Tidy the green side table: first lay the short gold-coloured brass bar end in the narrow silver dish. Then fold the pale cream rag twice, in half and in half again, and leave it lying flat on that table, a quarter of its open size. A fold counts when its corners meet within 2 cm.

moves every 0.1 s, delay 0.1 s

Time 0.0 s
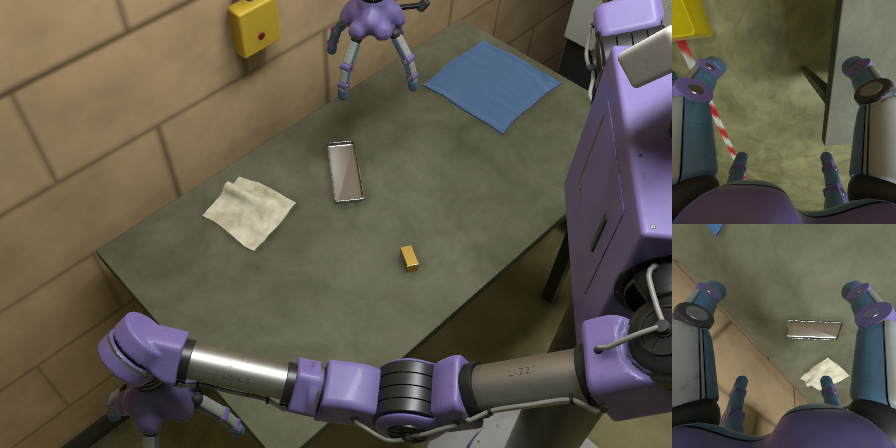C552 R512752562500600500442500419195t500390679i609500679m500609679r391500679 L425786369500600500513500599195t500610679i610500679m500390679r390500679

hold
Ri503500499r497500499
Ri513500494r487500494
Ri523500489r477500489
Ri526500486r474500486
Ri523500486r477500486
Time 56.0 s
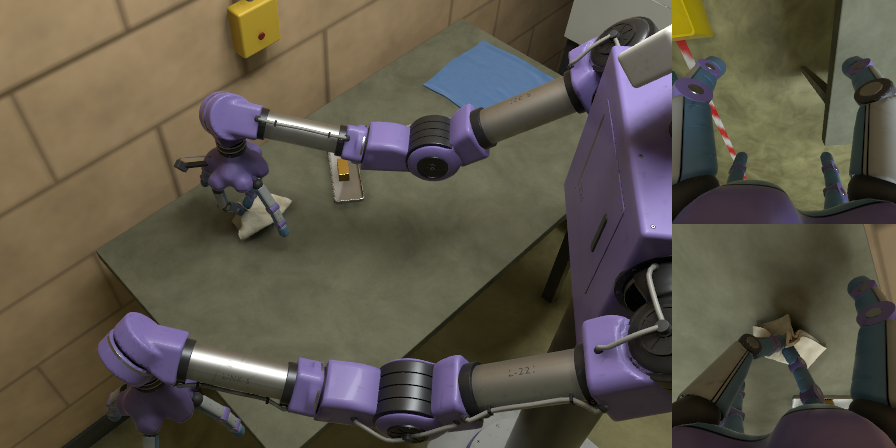C552 R441793495499600500560501580001t500489680i616500677m499510679r384500677 L425787369500600500513500599195t500610679i610500679m500390679r390500679

R502497500r501500500
R502498500500501499500
hold
hold
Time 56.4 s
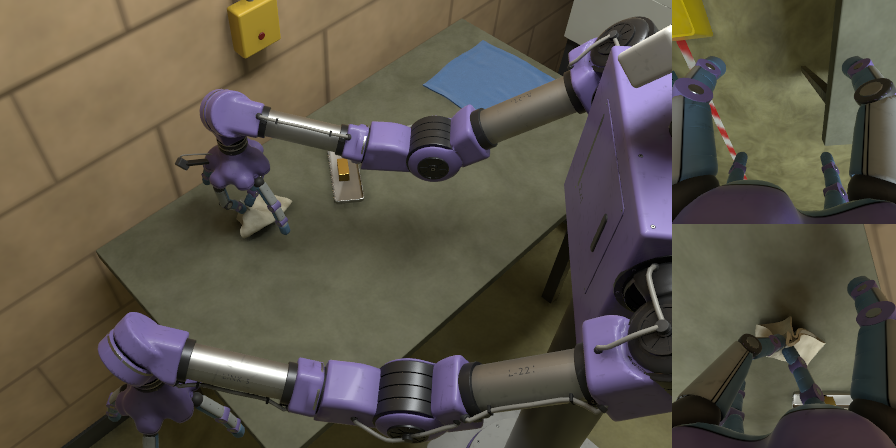C552 R442792495500600500561500579001t500489680i616500677m499510679r385500677 L425787369500600500513500599195t500610679i610500679m500390679r390500679

hold
R502500502m501467476
R504500505t500516489i508500496m501477483r492500496
R505501507t500499496i520500489m501498494r483500491
R504500506t500485501i522500487m501513499r473500483
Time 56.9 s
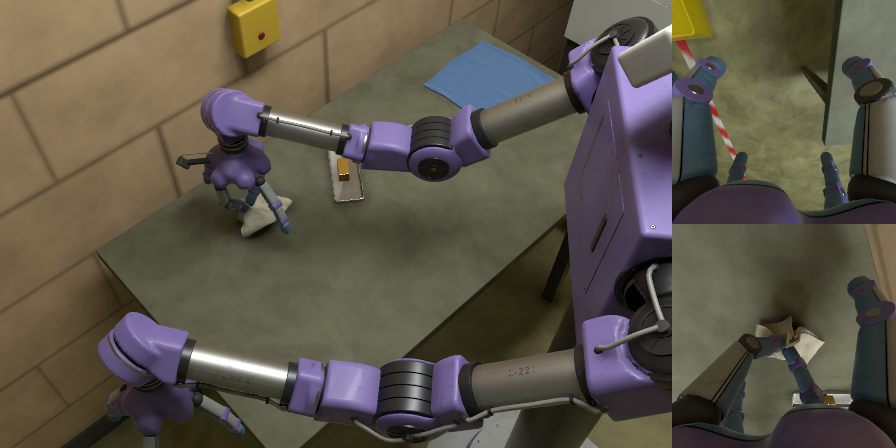C552 R443792497500600500561500579002t500489680i619500675m499510679r381500675 L425787369500600500513500599195t500610679i610500679m500390679r390500679

R503498503t500486500i520500486m501515500r480500487
R501496502t500486501i514500489m501517502r484500488
R500494501t500496500m500508502
R500492501m500502501
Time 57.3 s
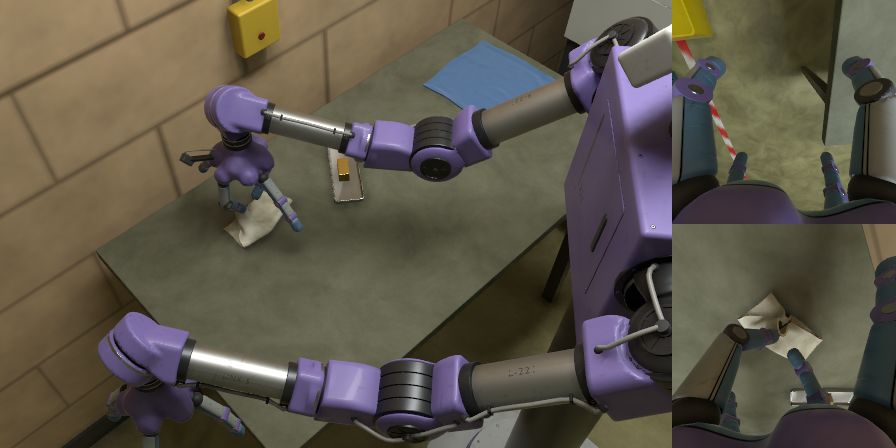C552 R444791498500600500561500579031t500474679i643500660m500525678r357500660 L425787369500600500513500599195t500610679i610500679m500390679r390500679

R500493500t500502500
R500495500
R500497500
R500498500
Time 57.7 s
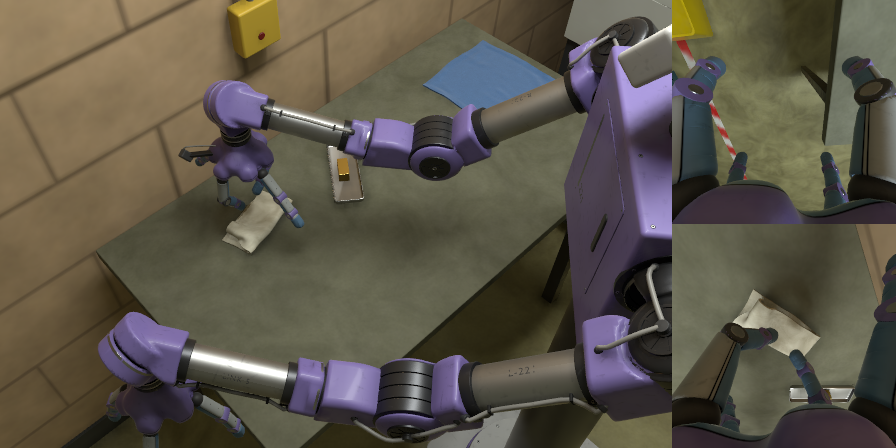C552 R444788498500600500561500579031t500475679i645500658m500525679r354500658 L425787369500600500513500599195t500610679i610500679m500390679r390500679

R500499500
hold
hold
R494504494500496500500t500488500m500511500
R488509489500493500500t500483500m500517500
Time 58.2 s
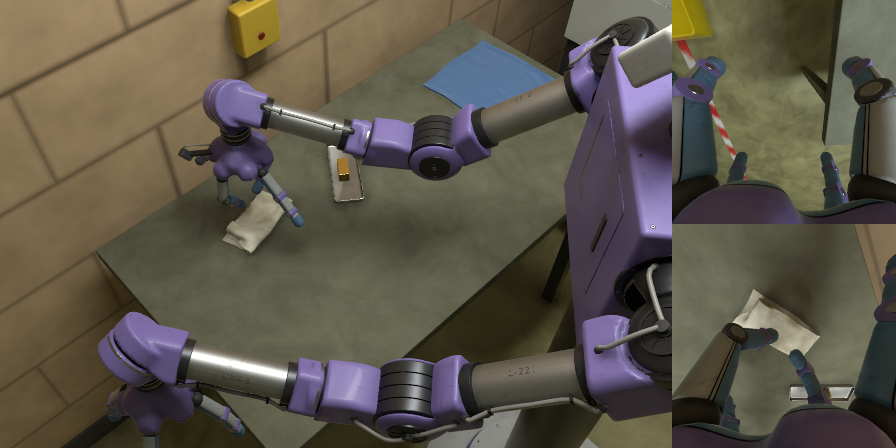C552 R444788498500600500561500580031t500475679i645500658m500525679r354500658 L425786369500600500513500599195t500610679i610500679m500390679r390500679

R485511486500492500500
R485512485500492501500
R486514487500492501500
R489517490500494501500
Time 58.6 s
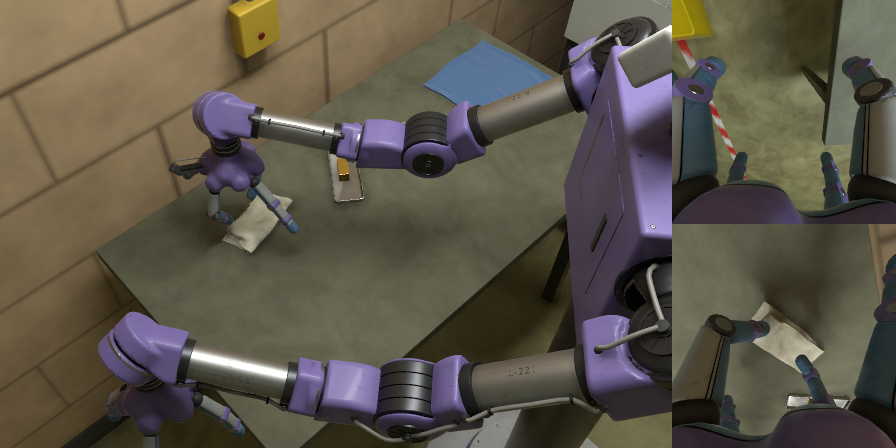C552 R438793492500600500551500586063t500458679i645500658m500541679r354500657 L425786369500600500513500599195t500610679i610500679m500390679r390500679

R495519497500497501500
R501519503
R506514511
R509506516
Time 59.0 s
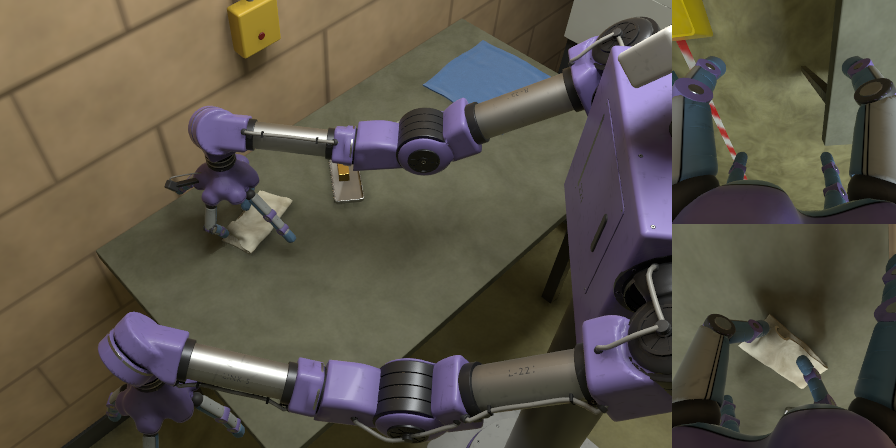C552 R437800492500600500547500588064t500458679i645500658m500542679r354500657 L425787369500600500513500599195t500610679i610500679m500390679r390500679

R508501516
R507501512
R503501507
hold
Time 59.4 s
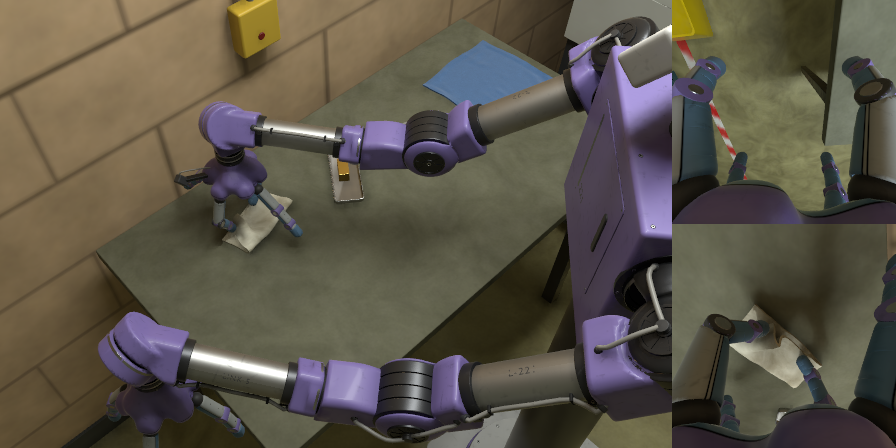C552 R440801497500600500547500588064t500458679i645500658m500542679r354500657 L425787369500600500513500599195t500610679i610500679m500390679r390500679

R500500500
hold
hold
R501500502
R502501505
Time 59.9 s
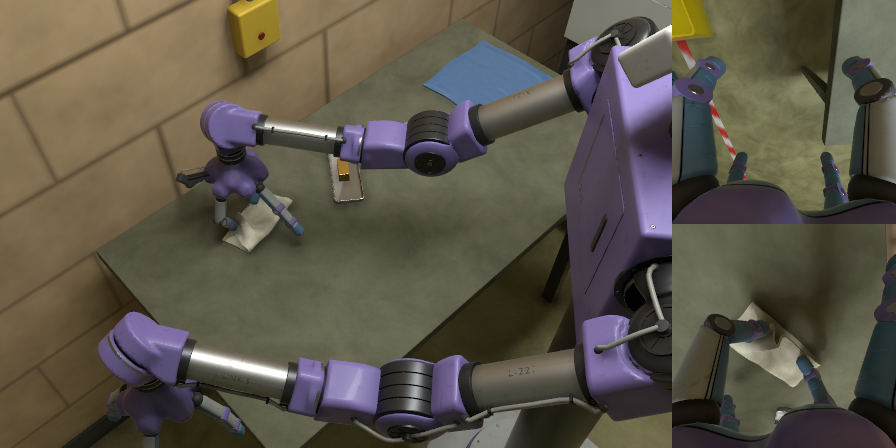C552 R440801498500600500547500588064t500458679i645500658m500542679r354500657 L425787369500600500513500599195t500610679i610500679m500390679r390500679

R503502507
R504503507
R503504506
R503505505
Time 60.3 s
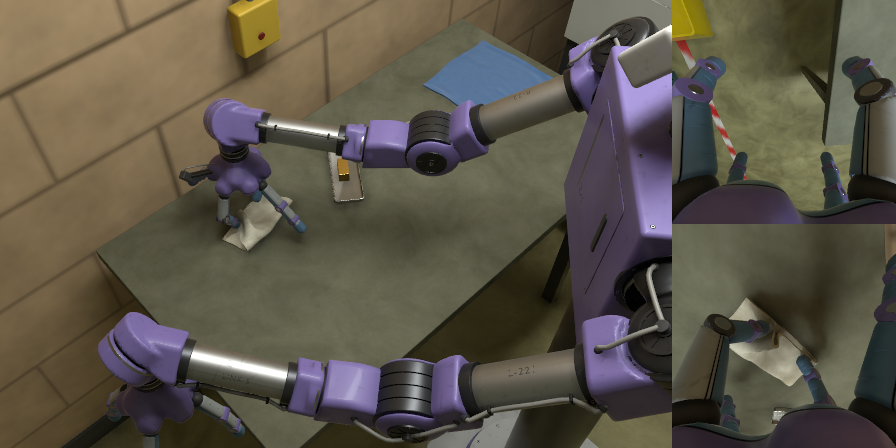C552 R441803501500600500547500588064t500458679i645500658m500542679r354500657 L425786369500600500513500599195t500610679i610500679m500390679r390500679

R502505503
R501504502
hold
Rm500501500
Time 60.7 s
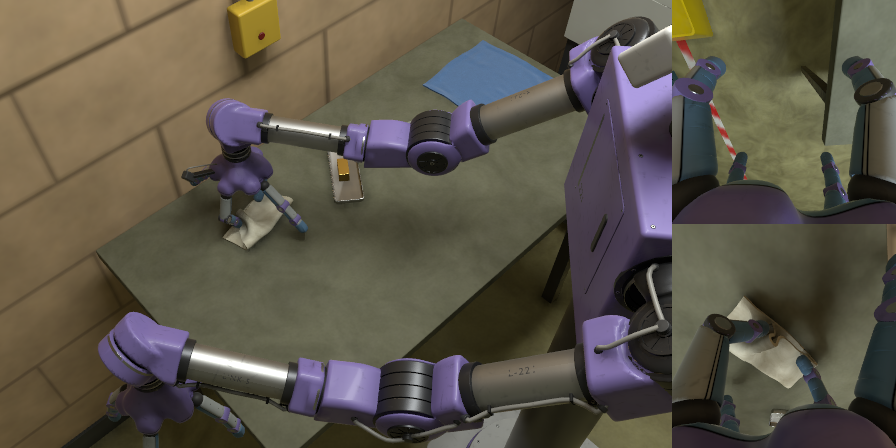C552 R442804502500600500547500588063t500458679i645500658m500541678r354500657 L425787369500600500513500599195t500610679i610500679m500390679r390500679

hold
Rt500499500
Rm500502501
Rt500487499m500515500
R500501498t500473499m500530500
R499501497t500470498m500533499
R499501497t500482499m500528498
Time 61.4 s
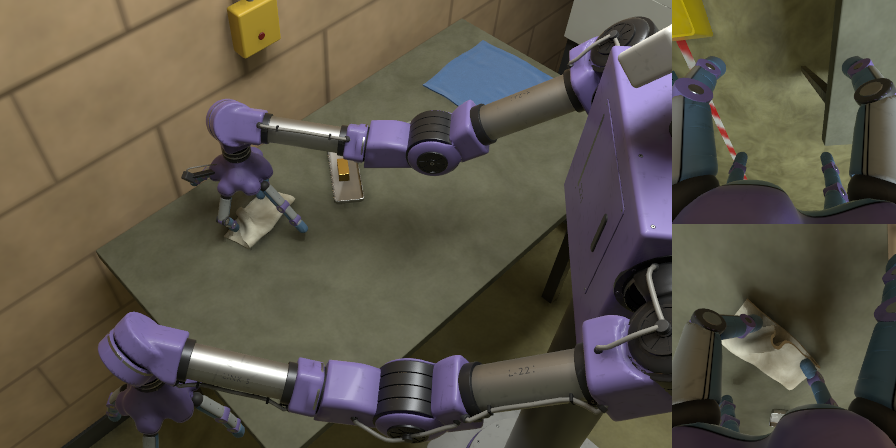C552 R441804501500600500547500588108t500435678i645500658m500563678r354500657 L425786369500600500513500599195t500610679i610500679m500390679r390500679

R498501498t500499500m500517498
R498501498t500506501m500509499
R498500497t500506501m500502500
R499500497m500497502
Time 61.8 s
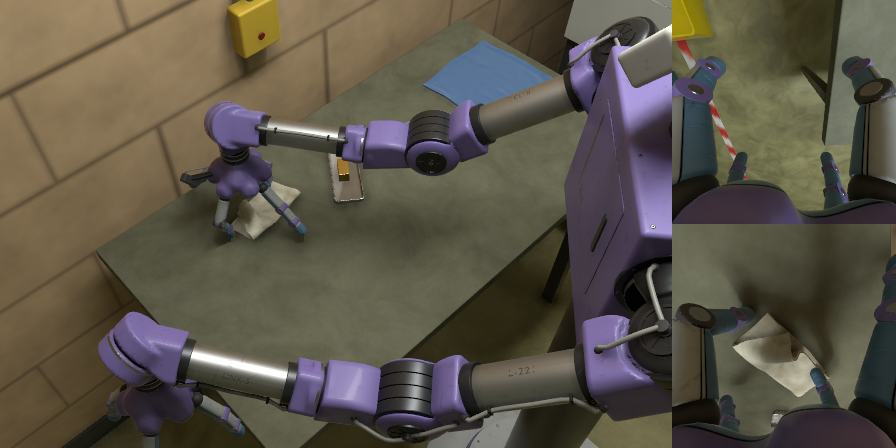C552 R441804500500600500547500588125t500434678i645500658m500579677r354500657 L425787369500600500513500599195t500610679i610500679m500390679r390500679

R499500497m500494502
R498501498m500491502
R498501497m500490501
R498501497m500490501
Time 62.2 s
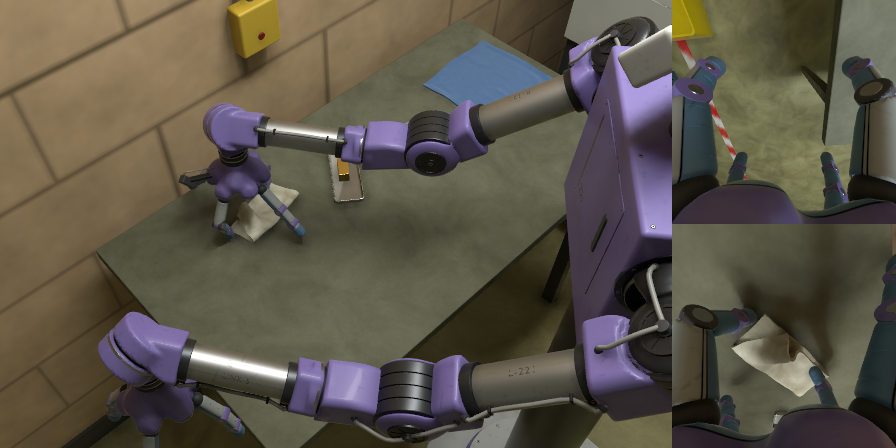C552 R440804499500600500547500588118t500435678i645500658m500572679r354500657 L425786369500600500513500599195t500610679i610500679m500390679r390500679

R499501497m500491501
R499501497m500492500
R499502497m500493500
R498501497
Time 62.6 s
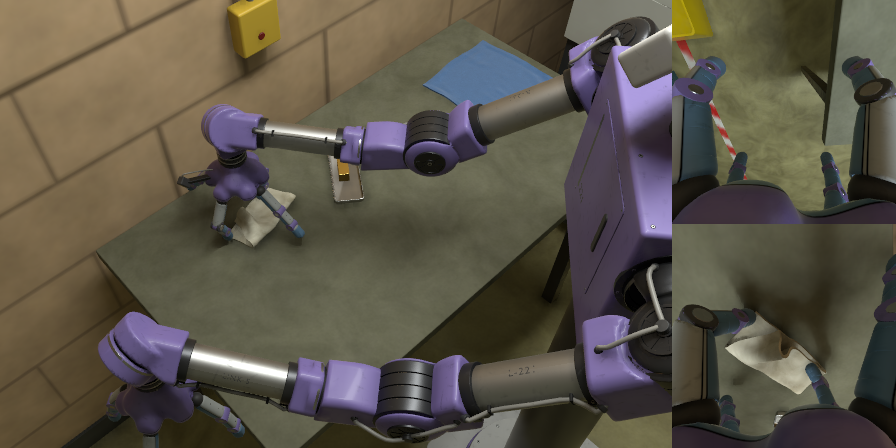C552 R440804498500600500547500588109t500435679i645500658m500564679r354500657 L425786369500600500513500599195t500610679i610500679m500390679r390500679

R498501497
R499501497
Rm500499500
R500501498m500500501
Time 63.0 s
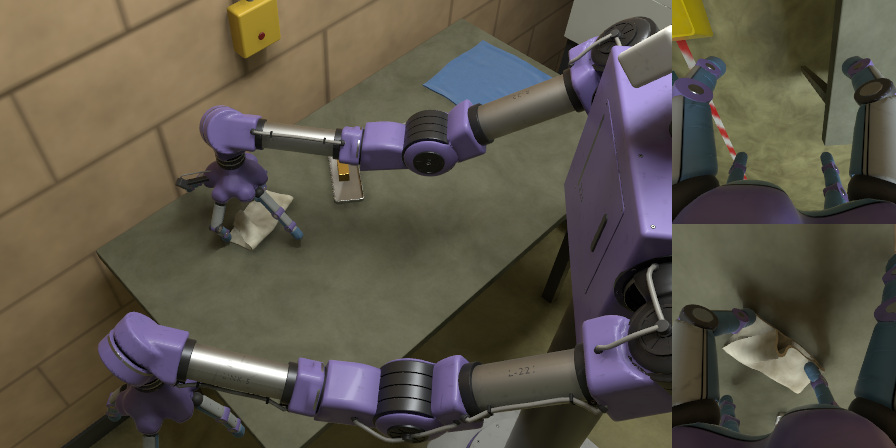C552 R439804497500600500547500588107t500435679i645500658m500562679r354500657 L425787369500600500513500599195t500610679i610500679m500390679r390500679

R500502499m500501500
hold
Rm500501500
R500499500500500500500t500506500m500494500
R500495500t500512500m500488500
R500490500t500512500
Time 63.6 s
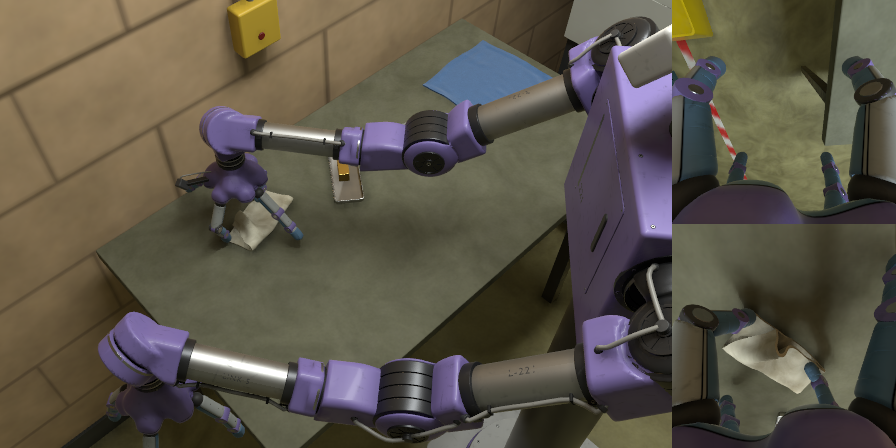C552 R439804497500600501547499588103t500438679i645500658m500560679r354500657 L425787369500600500513500599195t500610679i610500679m500390679r390500679

R500488500t500512500m500488500
R500488500t500512500m500488500
R501493500t500511500m500490500
R502497500t500507498i498500502m500489497r503500502
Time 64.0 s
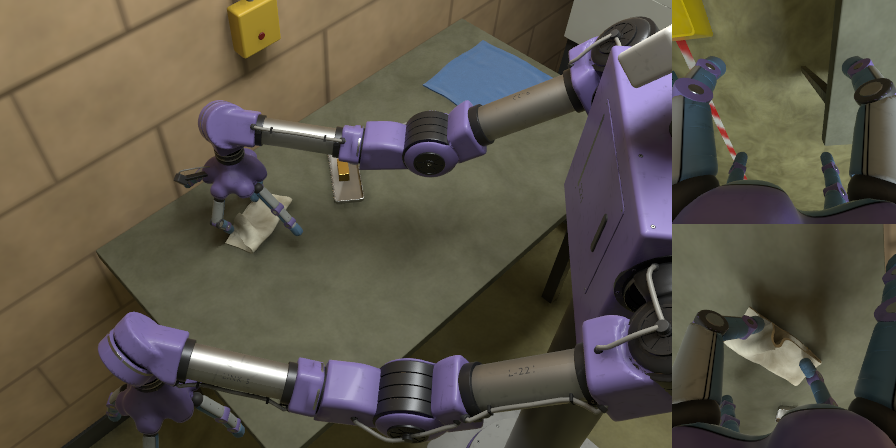C552 R439799497500600500547500588072t500454679i645500658m500546679r354500657 L425787369500600500513500599195t500610679i610500679m500390679r390500679

R502500500t500503500i501500500m500497500r501500500
R502499500t500506498i499500501m500492497r502500501
R502498500t500512496i494500505m500484494r505500504
R502499500t500501500i499500500m500498500r499500499
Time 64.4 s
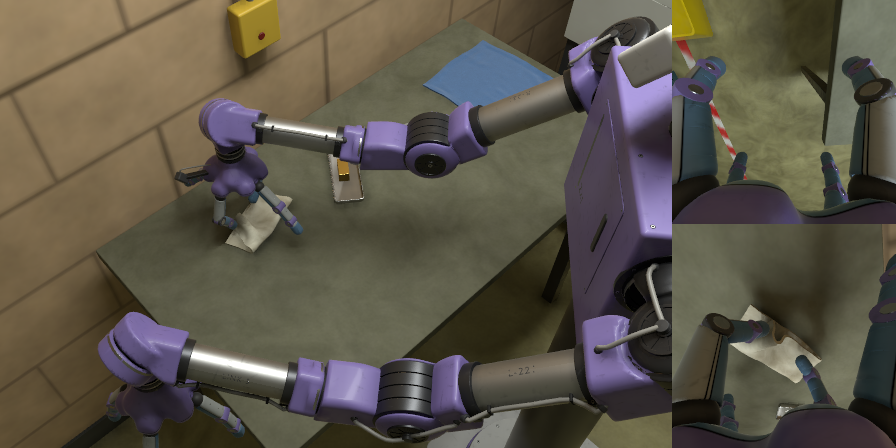C552 R440798497500600500547500588057t500461677i644500659m500537677r356500659 L425787369500600500513500599195t500610679i610500679m500390679r390500679

R502499500t500504499i500500499m500493498r502500502
R502499500t500493504i504500497m500511505r496500497
R502499500
R503500500r497500498
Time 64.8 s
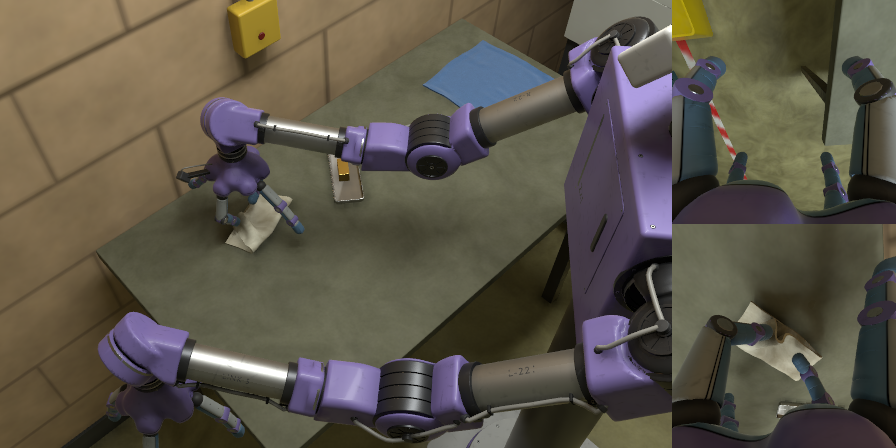C552 R441798497500600500547500588055t500461678i639500663m500536678r355500658 L425787369500600500513500599195t500610679i610500679m500390679r390500679

R503501501i505500496
R503502503t500499500i505500496
R502503506i505500496
R503504507
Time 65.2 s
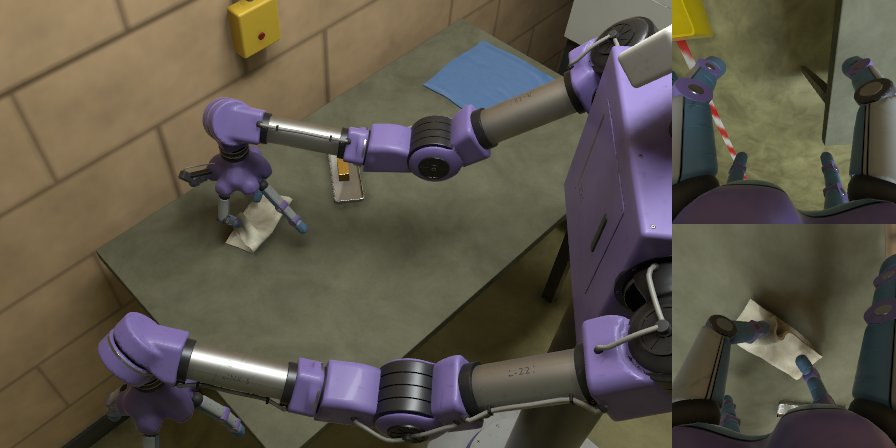C552 R442798497500600500547500588061t500460679i644500660m500540679r354500657 L425787369500600500513500599195t500610679i610500679m500390679r390500679

R504505508
R505506509
R504507508
R504509506
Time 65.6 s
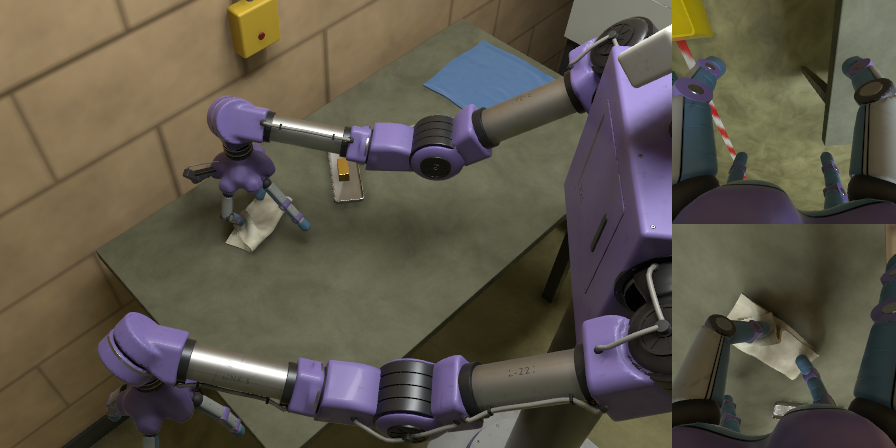C552 R444801501500600500547500588061t500459679i646500658m500540679r354500658 L425787369500600500513500599195t500610679i610500679m500390679r390500679

R503509504
R501507503
R500504501
R500503500m500501500
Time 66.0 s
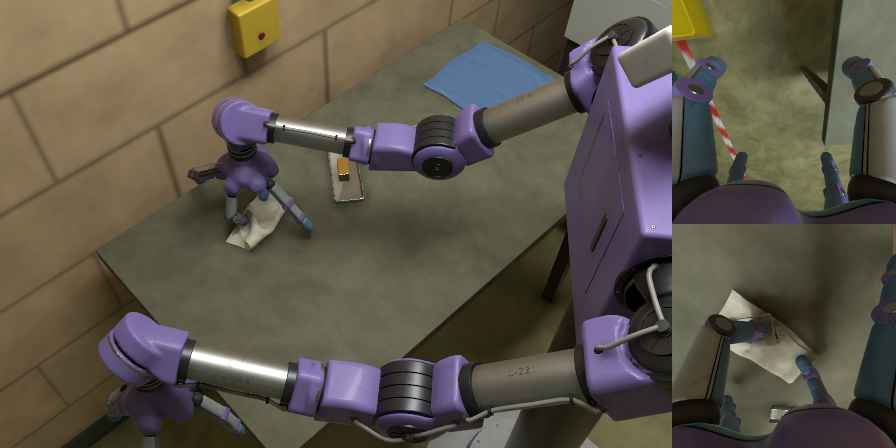C552 R445804502500600500547500588061t500459679i646500658m500540679r354500658 L425786369500600500513500599195t500610679i610500679m500390679r390500679

hold
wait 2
Rt500487500m500515500
R500501499t500476499m500525500
R499501497t500474499m500528499
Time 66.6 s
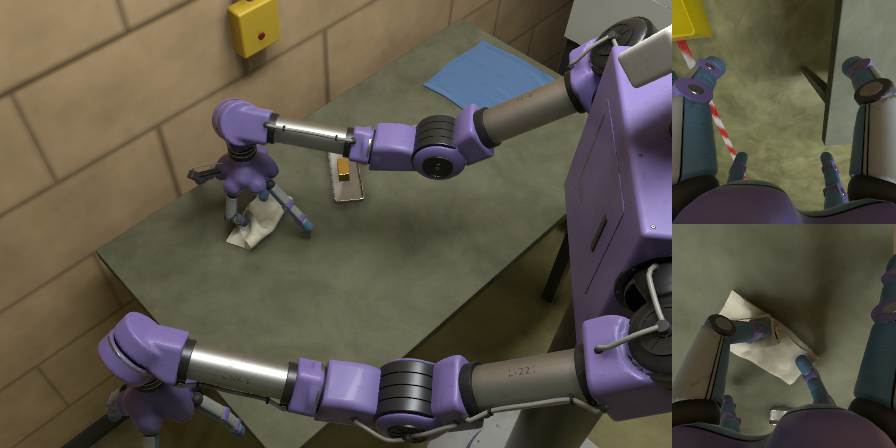C552 R445804502500600500547500588070t500455679i646500657m500544678r354500658 L425786369500600500513500599195t500610679i610500679m500390679r390500679

R498501496t500479499m500523499
R498501497t500488499m500516499
R499501497t500502500i499500501m500496500
R499501497t500516499i495500504m500477498r503500503
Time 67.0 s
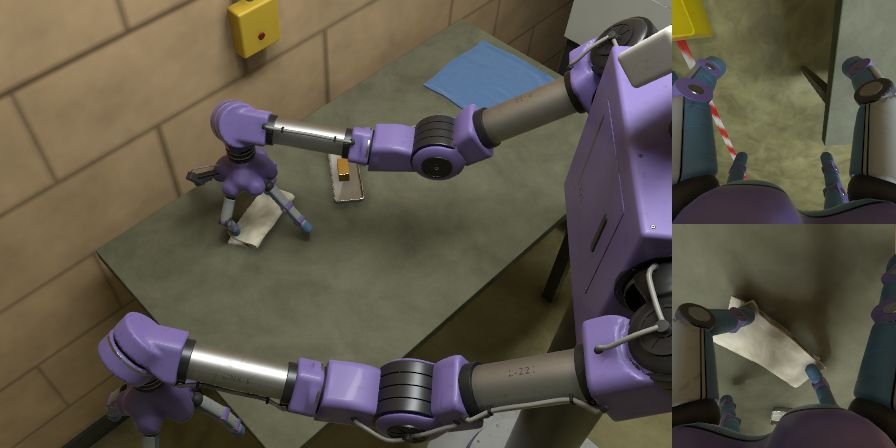C552 R444804501500600500547500588118t500431677i646500658m500569677r354500658 L425786369500600500513500599195t500610679i610500679m500390679r390500679

R499501497t500526497i493500506m500464494r507500506
R498501497t500525495i492500506m500464491r509500508
R498501497t500517496i492500506m500477494r508500507
R498501497t500507500i492500506m500493500r508500506
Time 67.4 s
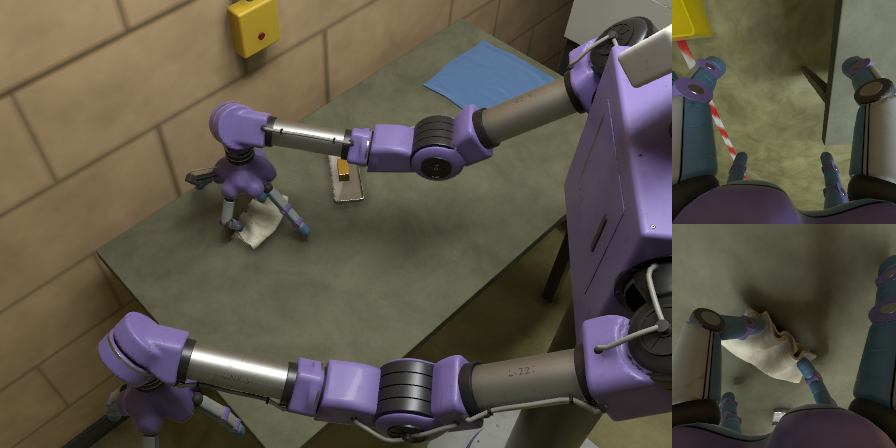C552 R443804500500600500547500588056t500457674i639500664m500533671r361500663 L425786369500600500513500599195t500610679i610500679m500390679r390500679

R499500498t500501503i492500505m500503505r508500506
R499500498t500498504i492500505m500507506r506500504
R498501497i492500505m500506504r505500504
Rt500499502i492500505m500504503r501500500
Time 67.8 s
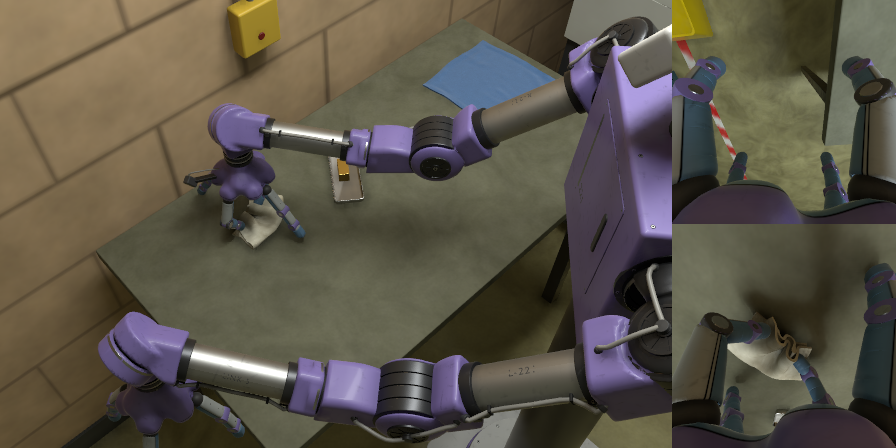C552 R443804499500600500547500588053t500461676i629500670m500533675r369500670 L425786369500600500513500599195t500610679i610500679m500390679r390500679

Ri496500502
Rt500498502i502500499m500503502r496500497
Ri508500495r497500498
Ri511500494r496500497
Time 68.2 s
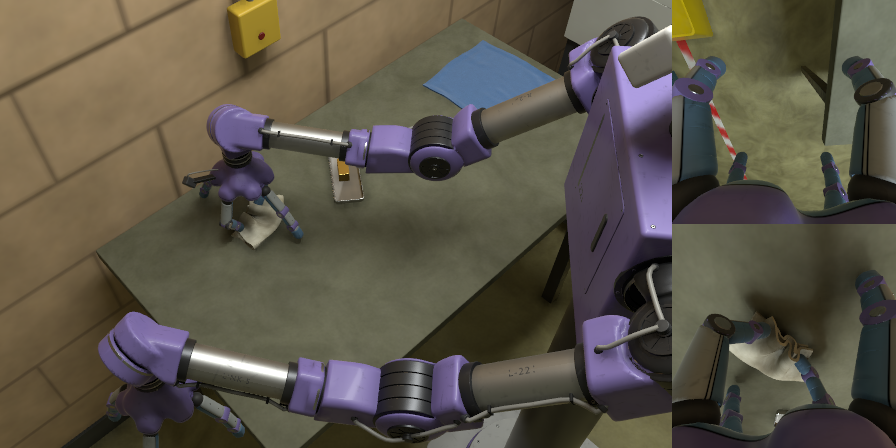C552 R442804498500600500547500588055t500461677i626500672m500535677r369500669 L425786369500600500513500599195t500610679i610500679m500390679r390500679

R500499500i510500493r495500496
R500495500i508500494r493500495
R500490499i507500494m500502501r493500495
R500484496i509500493r495500496
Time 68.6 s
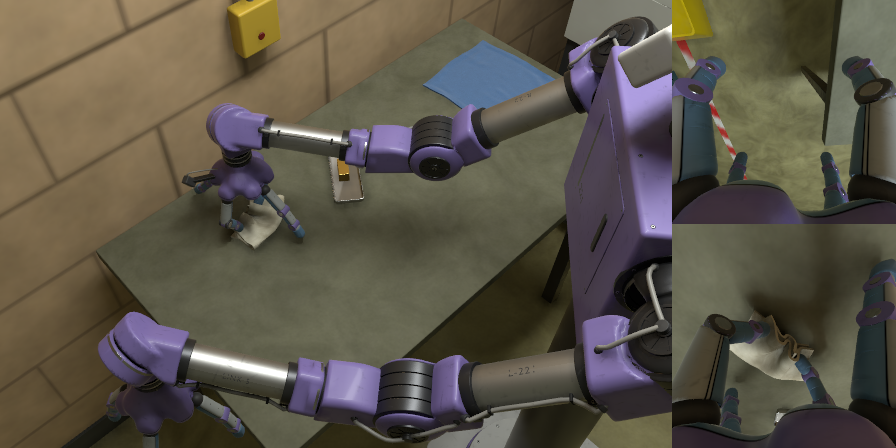C552 R442803498500600500547500588058t500459678i634500668m500537678r362500665 L425787369500600500513500599195t500610679i610500679m500390679r390500679

R499479493m500501501r497500497
R498480490t500495500i509500493m500508501r494500495
R497483488t500484501i505500496m500520501
R498487489t500482500i504500496m500521500
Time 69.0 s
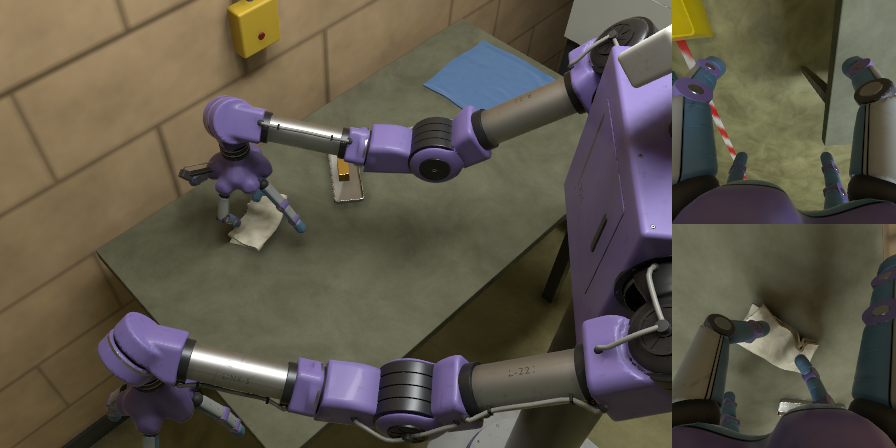C552 R442795495500600500547500588065t500457679i643500660m500541679r356500659 L425787369500600500513500599195t500610679i610500679m500390679r390500679

R498491493i502500498m500515500r499500499
R499495496499500499500
R500497497
hold
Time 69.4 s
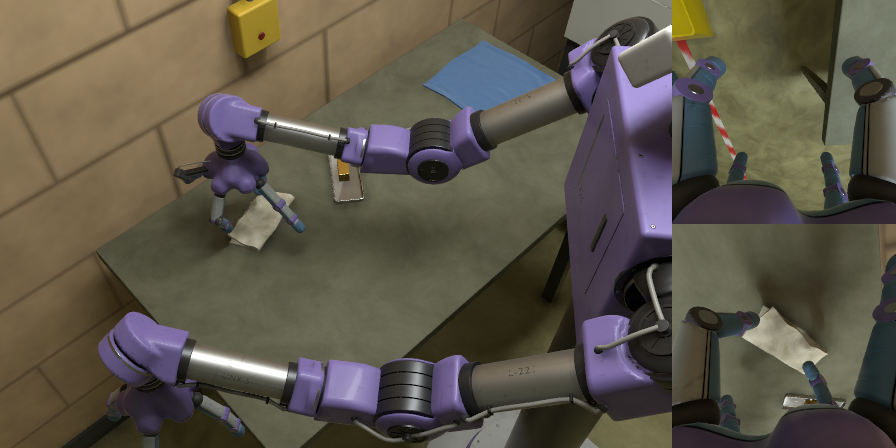C552 R441791492500600500547500588099t500440679i646500658m500559679r354500658 L425787369500600500513500599195t500610679i610500679m500390679r390500679

R500499499
hold
hold
R500502498500499500500t500511500m500488500
R500504497t500512500
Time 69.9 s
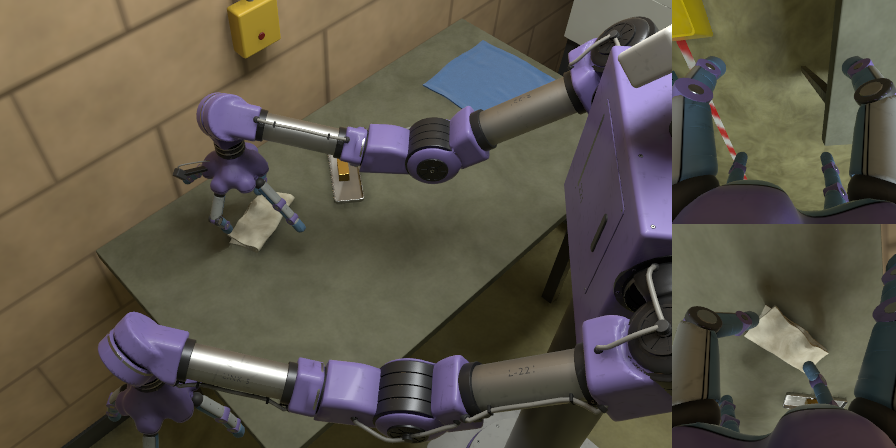C552 R441791492500600500547500588096t500442679i646500658m500558679r354500657 L425786369500600500513500599195t500610679i610500679m500390679r390500679

R500505497500498500500t500512500m500488500
R500505497t500512500m500487500
R501505496500498500500t500511500m500488500
R501506496500498500500t500512500m500487500
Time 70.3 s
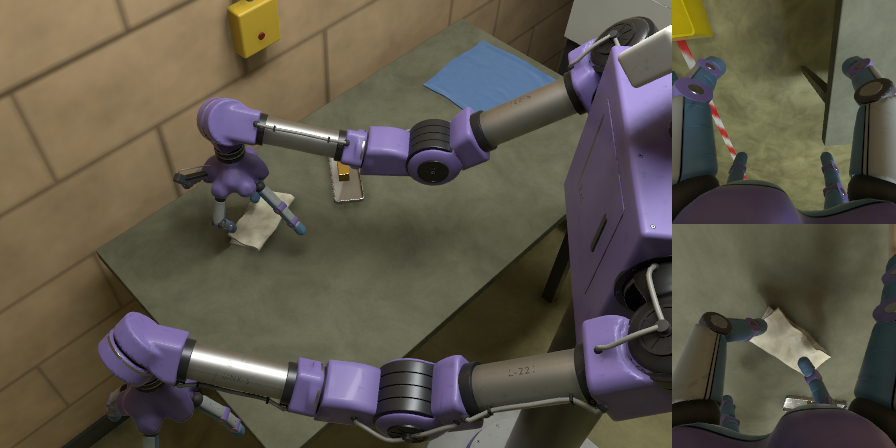C552 R442793490500600499545500589063t500459679i646500658m500541679r354500657 L425787369500600500513500599195t500610679i610500679m500390679r390500679

R501506496500498501500t500512500m500487500
R501506496500498501500t500512500m500487500
R501505496501498500500t500512500m500488499
R500505497t500505498i499500501m500491496r502500501
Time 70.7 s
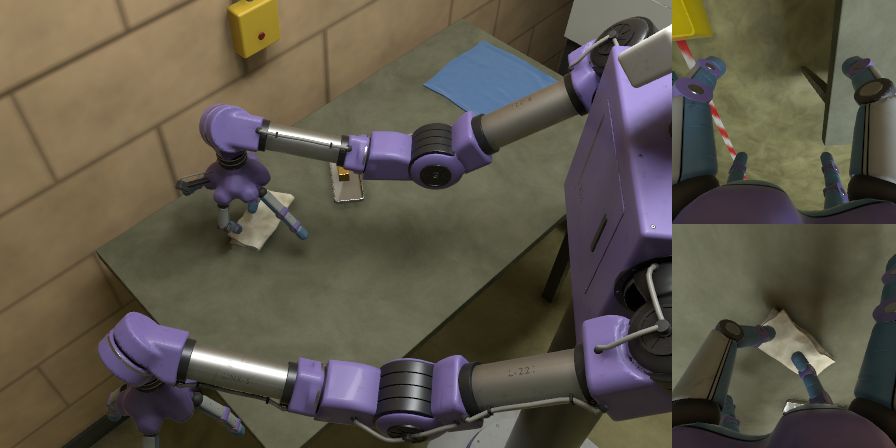C552 R442796488500600500542500591034t500473679i646500658m500527679r354500657 L425786369500600500513500599195t500610679i610500679m500390679r390500679

R500506498500499500500t500504500i501500500m500496500r501500500
R500505498t500505497i498500501m500492496r502500501
R500505498500498500500t500512495i494500505m500483492r504500504
R500505497t500502500i499500500m500497499r499500500
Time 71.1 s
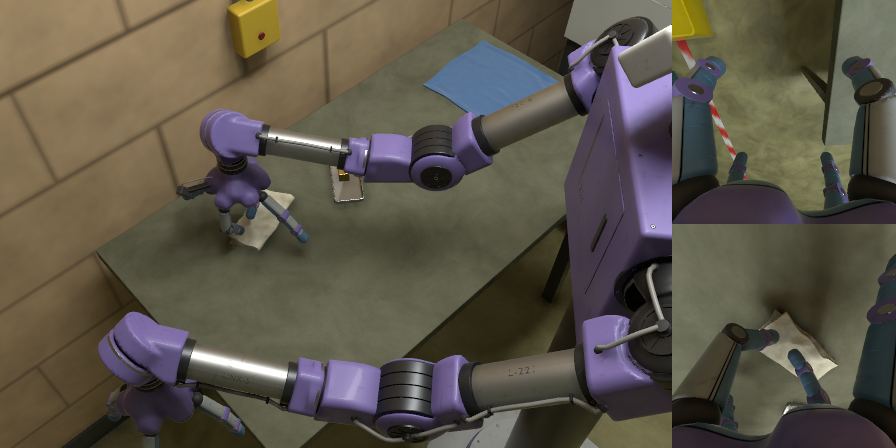C552 R442798488500600500540500592017t500481676i641500662m500517675r356500659 L425786369500600500513500599195t500610679i610500679m500390679r390500679

R501505497t500504498i501500499m500494497r502500503
R501505498500499500500t500495503i508500493m500507504r498500498
R500505498t500495503i505500496m500508505r498500498
R500505499i505500496m500509505
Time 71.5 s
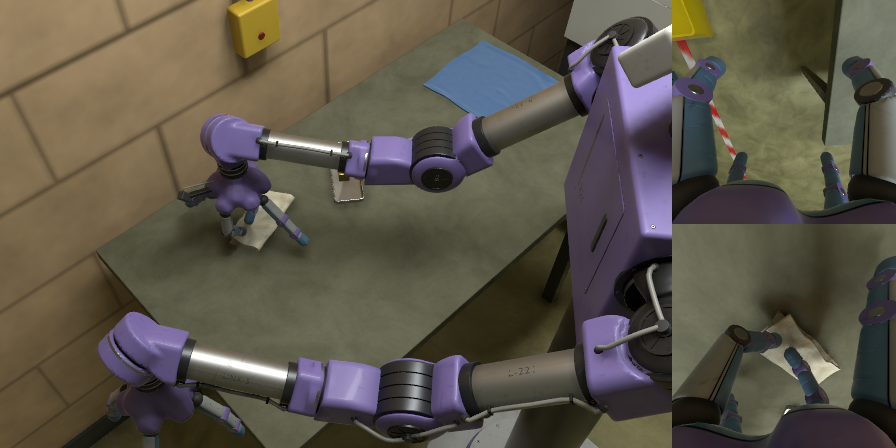C552 R442800487500600500539500592017t500480677i641500662m500517676r358500661 L425787369500600500513500599195t500610679i610500679m500390679r390500679

R500504499i505500496
R500504500r495500496
R500504500
R500503500r498500498
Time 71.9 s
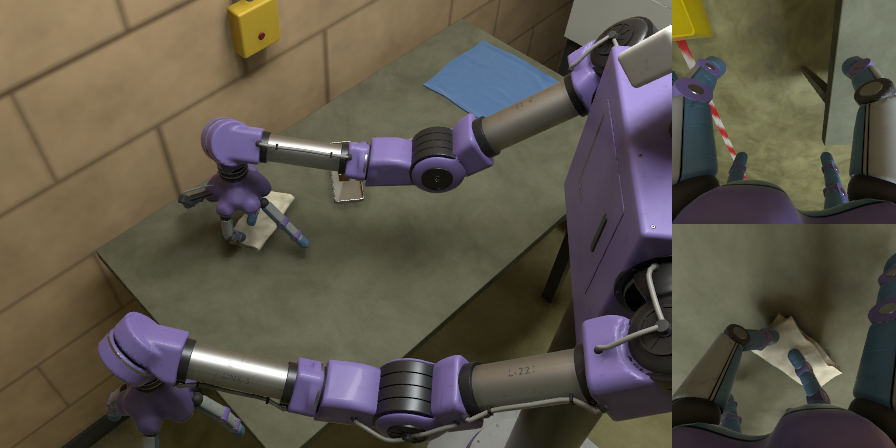C552 R442802486500600500539500592026t500477679i645500658m500522679r354500658 L425787369500600500513500599195t500610679i610500679m500390679r390500679

R500503500
R500503500
R501503500
R501503500
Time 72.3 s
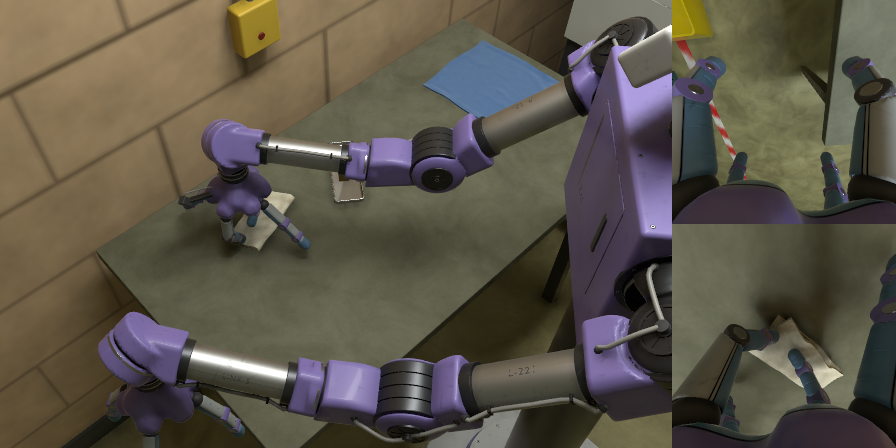C552 R442803486500600500539500592026t500477679i646500658m500522679r354500658 L425787369500600500513500599195t500610679i610500679m500390679r390500679

R500503500
hold
R500502500
hold
R500502500
R500502500
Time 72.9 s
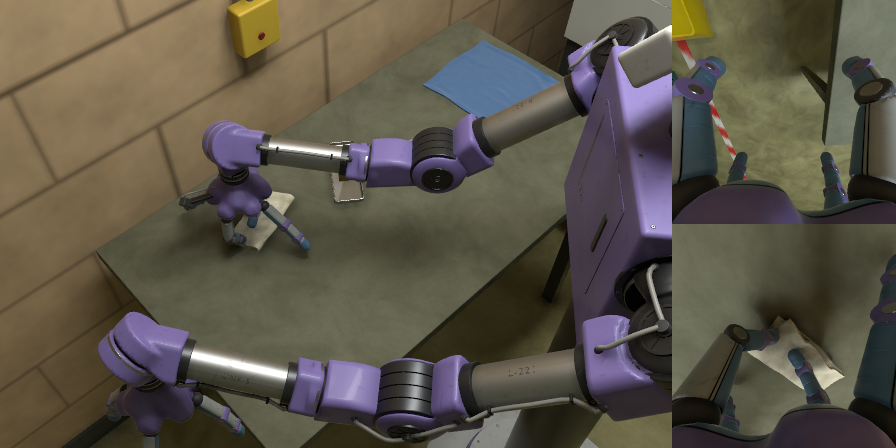C552 R442804486500600500539500592025t500477679i646500658m500522678r354500658 L425786369500600500513500599195t500610679i610500679m500390679r390500679

hold
Rm501501500
hold
hold
R500503500
R500504500
Rt500499500m500502501
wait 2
Rt500504501m500497501
hold
Rm500496501
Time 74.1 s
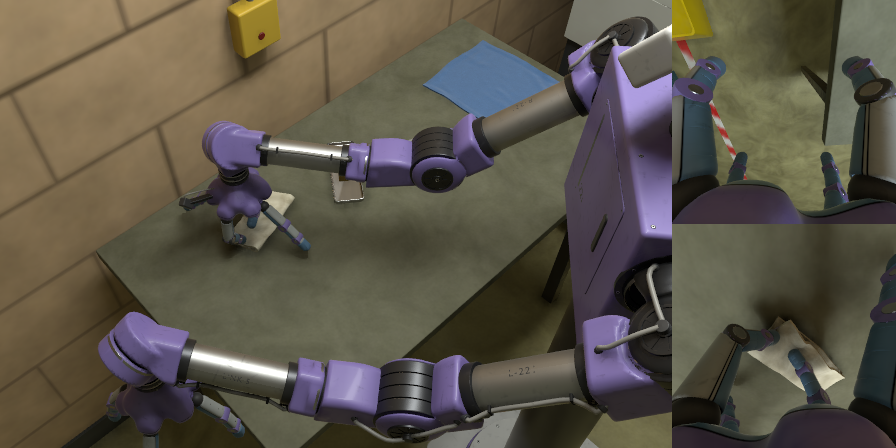C552 R442804486500600500539500592022t500480679i646500658m500521679r354500658 L425786369500600500513500599195t500610679i610500679m500390679r390500679

R501504500t500505500m500495500
Rt500505500m500495500
Rm500495500
Rt500504500m500496500
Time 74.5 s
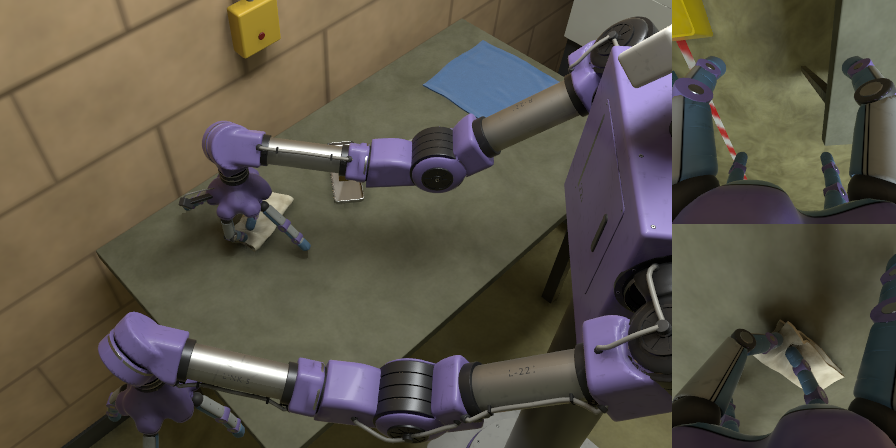C552 R442804486500600500539500592009t500487679i646500658m500515678r354500658 L425786369500600500513500599195t500610679i610500679m500390679r390500679

Rt500504500m500496500
Rt500505500m500495500
R501503500t500501499m500499499
Rt500510494i497500502m500486492r503500503
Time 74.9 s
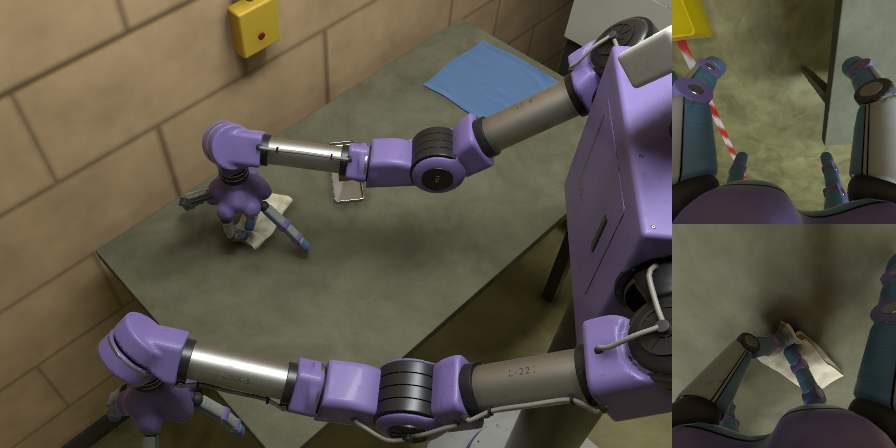C552 R442804486500600500539500592004t500489680i646500658m500513680r354500658 L425786369500600500513500599195t500610679i610500679m500390679r390500679

Rt500519488i494500505m500474483r507500506
Rt500524485i492500506m500467477r507500506
Ri492500506m500468478r508500506
Ri492500506r508500506
